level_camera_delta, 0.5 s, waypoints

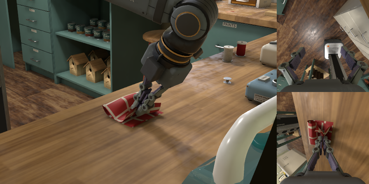R 11 313 678, -36 87 35, 63 50 -60, 2. L 131 245 1322, 0 100 0, 3 0 -100, 106. Camera 343, 1 39 92, 100 -2 0

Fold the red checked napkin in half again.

R500497499500500500520 L500500500
